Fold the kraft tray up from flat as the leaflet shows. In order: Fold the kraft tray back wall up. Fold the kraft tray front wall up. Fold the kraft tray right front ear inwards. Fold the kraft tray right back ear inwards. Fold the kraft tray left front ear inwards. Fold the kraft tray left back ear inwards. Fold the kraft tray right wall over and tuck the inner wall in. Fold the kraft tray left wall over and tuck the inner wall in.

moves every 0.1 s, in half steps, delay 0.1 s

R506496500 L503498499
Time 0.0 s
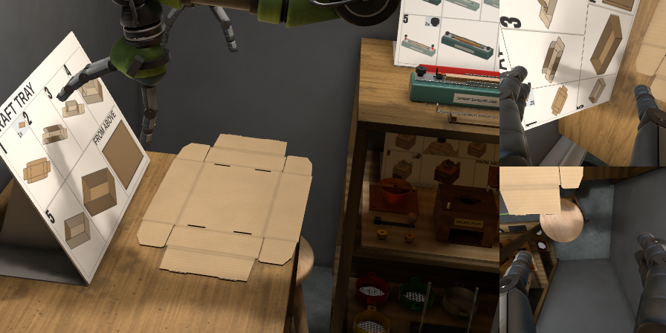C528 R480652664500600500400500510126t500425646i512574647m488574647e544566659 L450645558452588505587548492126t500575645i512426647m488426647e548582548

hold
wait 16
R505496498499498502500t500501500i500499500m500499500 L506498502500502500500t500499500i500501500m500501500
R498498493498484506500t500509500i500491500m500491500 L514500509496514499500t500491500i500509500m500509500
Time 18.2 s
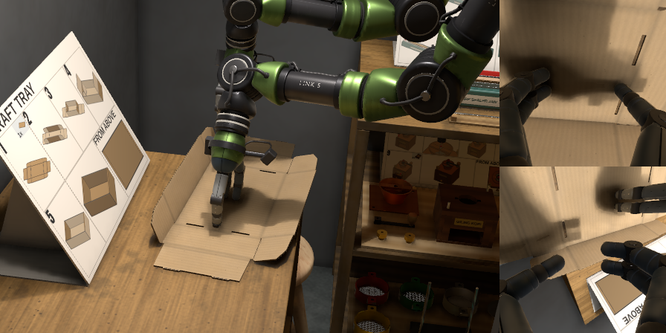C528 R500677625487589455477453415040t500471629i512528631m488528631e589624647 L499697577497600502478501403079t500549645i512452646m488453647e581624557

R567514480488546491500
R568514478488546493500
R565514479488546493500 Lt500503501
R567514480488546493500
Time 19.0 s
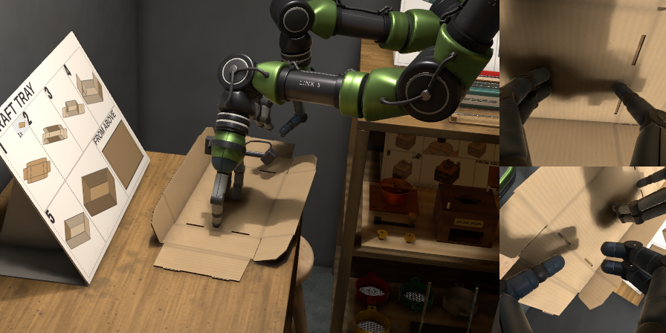C528 R522681619469584456433448447040t500471629i512528631m488528631e612630650 L499697577497600501478500403079t500549646i512452646m488453647e580624557

R555526471492546493500 Li500503501
R548534467495546490500
R543540465498546489500
R541544464498546487500
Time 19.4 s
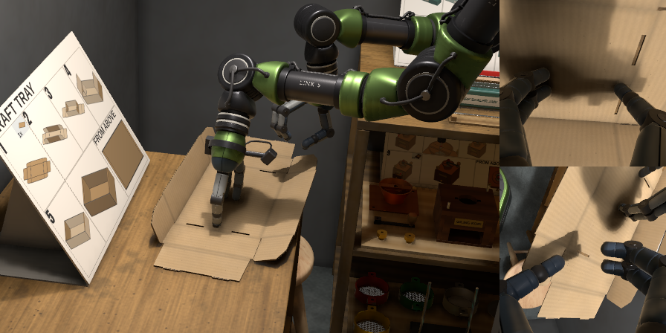C528 R532685615461584462420449470040t500471629i512528631m488528631e623630652 L499697577497600501478501403079t500549646i512452646m488453647e580624557

R540542466500544489500 Lt500503499
R528528476499532491500
R516514487499516496500
hold
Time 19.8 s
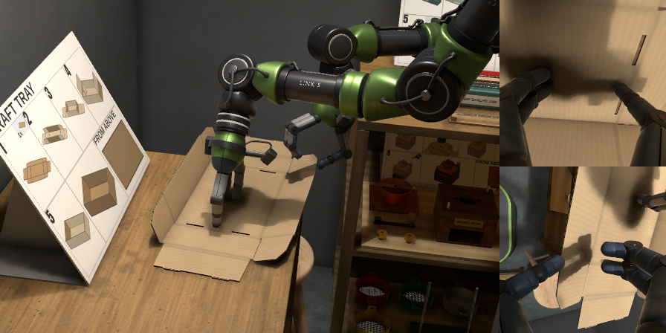C528 R539692610458586472412454492040t500471629i512528631m488528631e627630654 L499697577497600502478501403079t500549645i512452646m488453647e580624557

Li500503502
hold
Lt500502501
R502514494500502500500
R505536485500506500500
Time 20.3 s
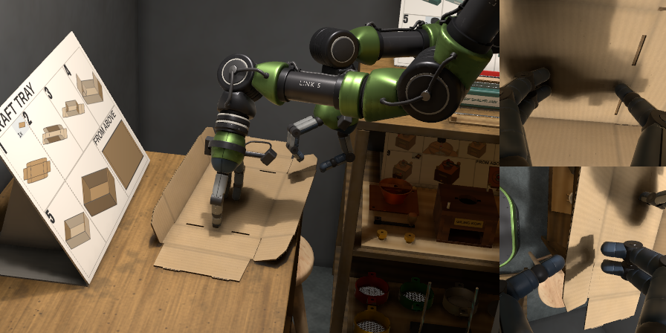C528 R539692609458586472411455494040t500471629i512528631m488528631e627630654 L499697577497600502478501403080t500549645i512452647m488453647e580624557

R495544485500508500500
R468532495
R451504506
R452476508 Lt500501500
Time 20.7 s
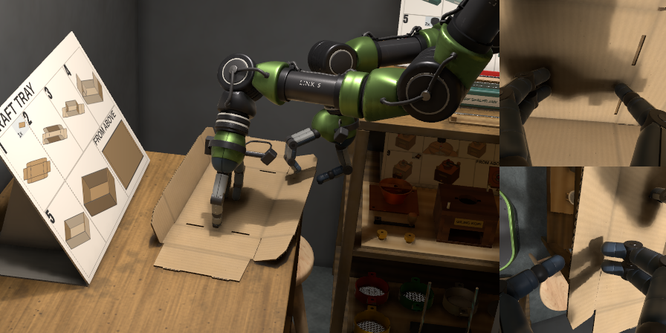C528 R537698608457586474411455497040t500471629i512528631m488528631e625630653 L499697577497600502478501403080t500549646i512452647m488453647e580624557

R461460507
R466456507
R461460509 Li500503501
R456466510t500503500
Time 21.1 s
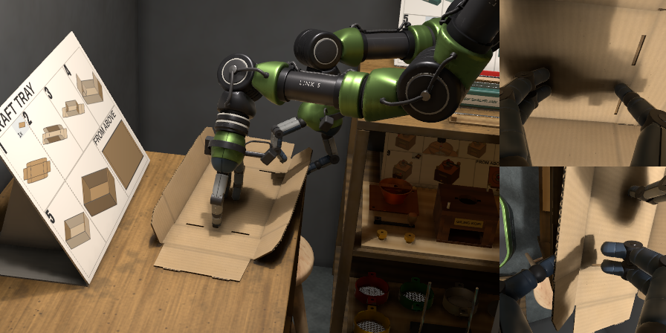C528 R530692609457586474411455497043t500468630i512528631m488528631e620630651 L499697577497600502478501402080t500549646i512452647m488453647e580624557

R447474511t500504499
R445482512t500506499
R443492511t500507498
R443502511t500507498
